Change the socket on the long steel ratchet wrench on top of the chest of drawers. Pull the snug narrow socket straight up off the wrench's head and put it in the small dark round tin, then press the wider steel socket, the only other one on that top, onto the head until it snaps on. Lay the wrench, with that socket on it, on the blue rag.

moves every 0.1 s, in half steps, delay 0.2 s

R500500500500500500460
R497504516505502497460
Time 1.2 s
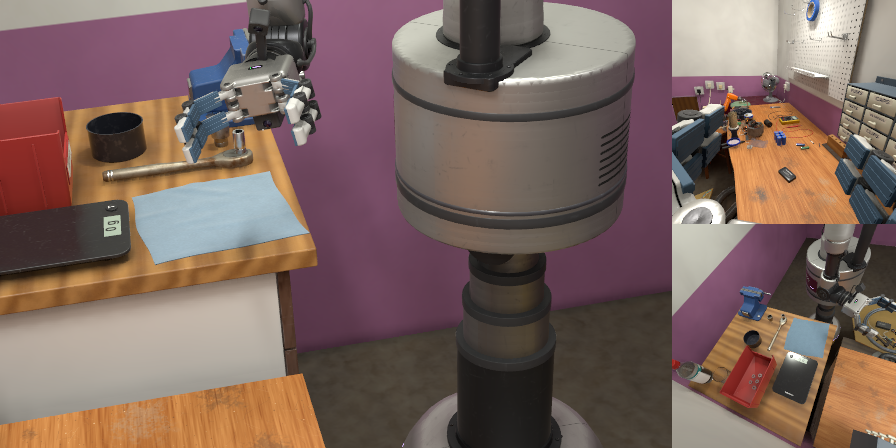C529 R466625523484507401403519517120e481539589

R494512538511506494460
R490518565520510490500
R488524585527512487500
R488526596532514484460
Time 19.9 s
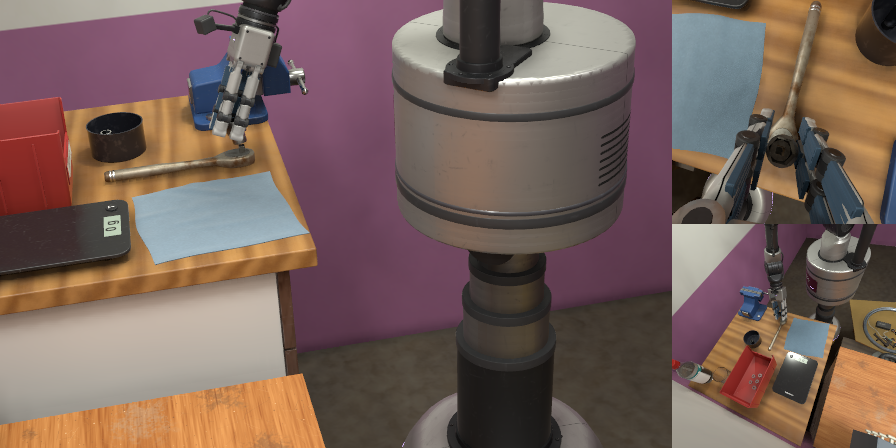C529 R449669639466591475477518596030e490532645

R500510500
R502506500
R504502499
R505502497
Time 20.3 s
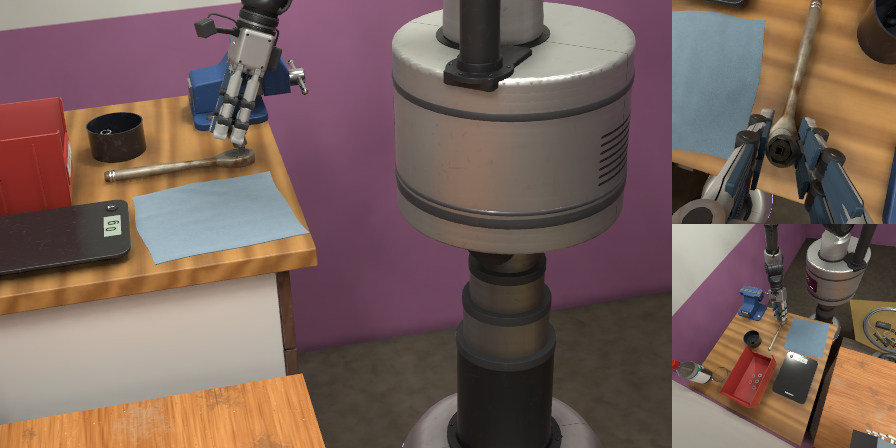C529 R449671639466591475477518596030e489533645

R507502495500498502500
R508502493503498505500
R510504492506500509500
R510502492511500517500
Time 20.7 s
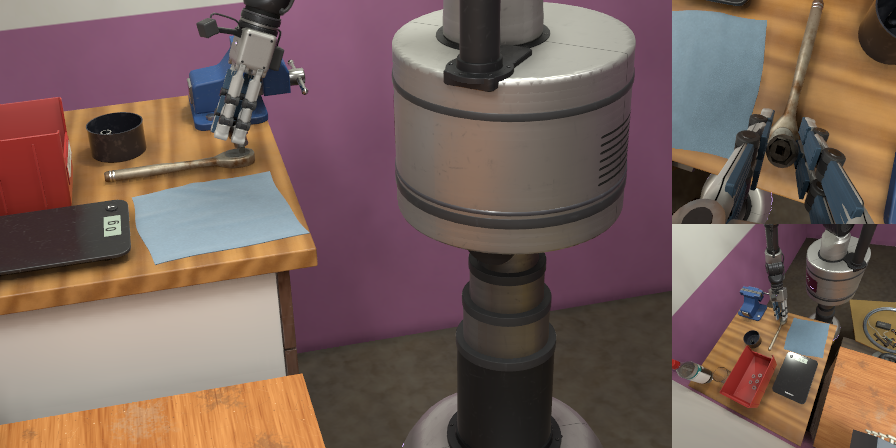C529 R450671638464590475476517596030e489533645

R510502492514500521500
R509504494514500521500
R507504497513500517500
R504504501508500510500
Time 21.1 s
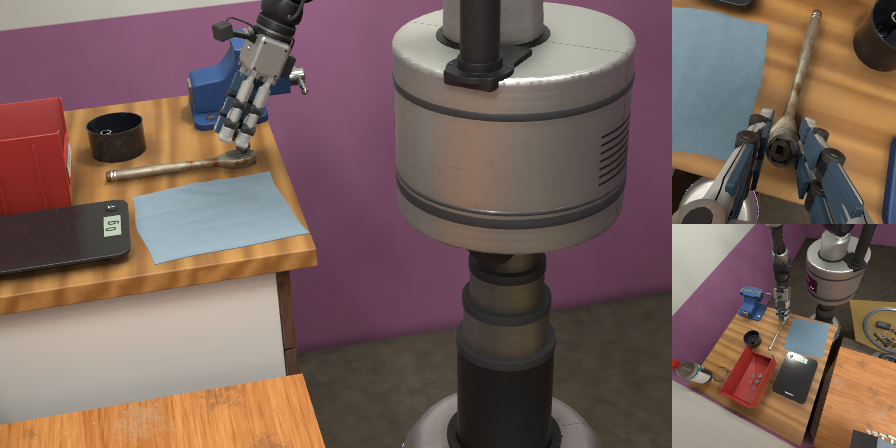C529 R452671637452586483475504597030e488534645

hold
hold
hold
R500504500
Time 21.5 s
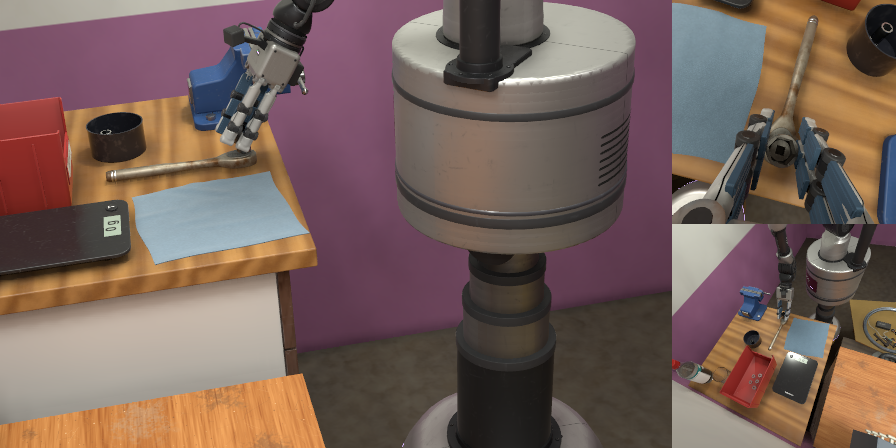C529 R452672637448584487475500597030e487536645

R500510500
R500512500
R500512500
R500512500
hold
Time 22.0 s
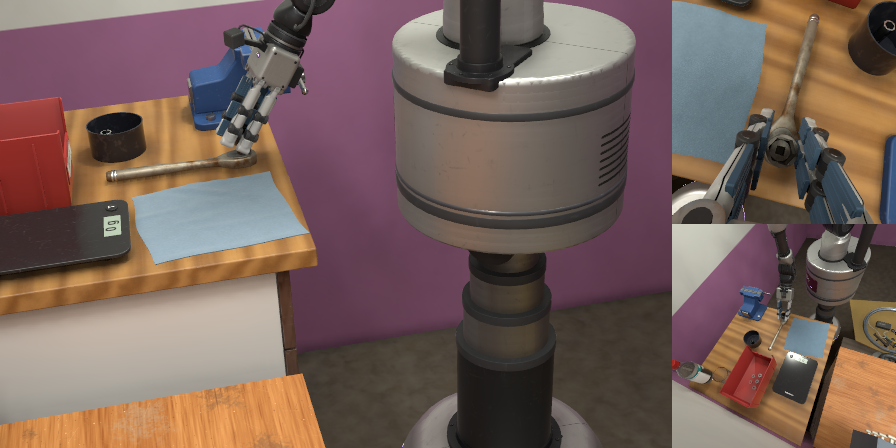C529 R452673637448584486475500597030e486537645

hold
R500506500
R500500500
R500494500
R500490500
R500488500
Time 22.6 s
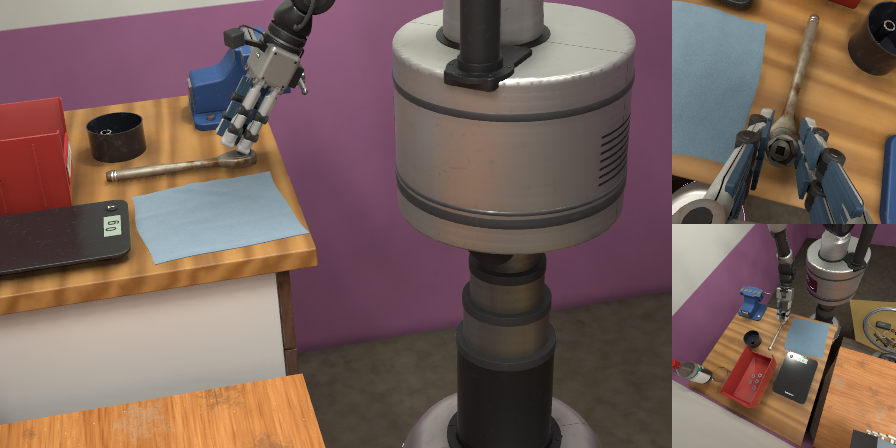C529 R452673637448584486475500597030e486536645

hold
hold
hold
R500504500
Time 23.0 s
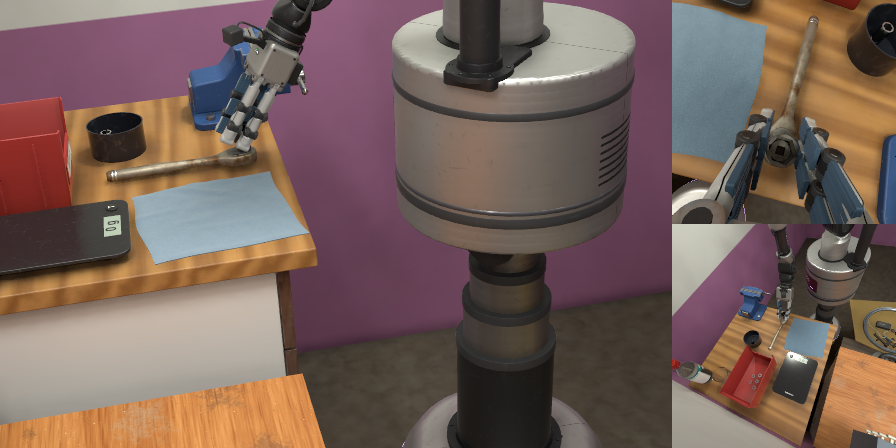C529 R452671637449585487475500597030e487535644

R500508500
hold
R500502502
hold
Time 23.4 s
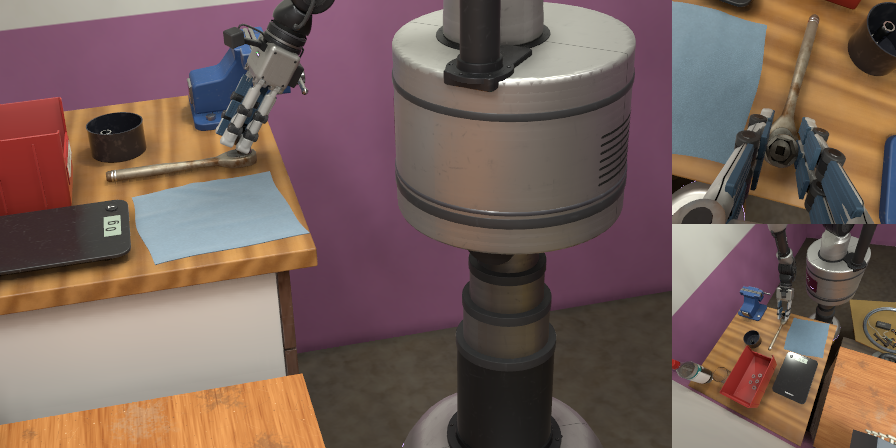C529 R452673637448584486475500597030e486536645

hold
R502500500500500500516
hold
hold
hold
